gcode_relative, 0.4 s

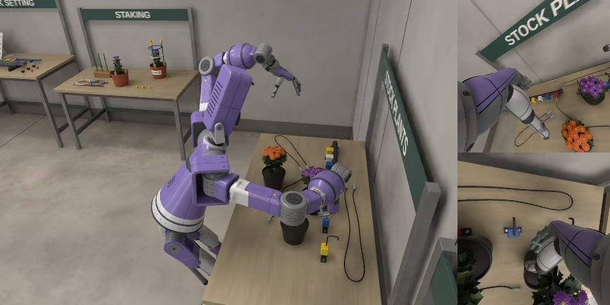R 500 -158 151, -50 53 -69, 30 -64 -71, 27, tips 15 26 124, 23 68 125, 7 68 125, -10 40 66. L 430 223 526, 0 0 -100, -100 0 0, 96, tips 15 12 123, 21 -106 124, 4 -106 125, -13 -107 122. Base. Camera 41 -1309 1231, 6 84 -54, 99 -10 -5

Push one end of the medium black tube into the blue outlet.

T1 G91 G1 X-4.2 Y-11.8 Z-45.4 A4.3 B14.7 C-2.3 S26.6
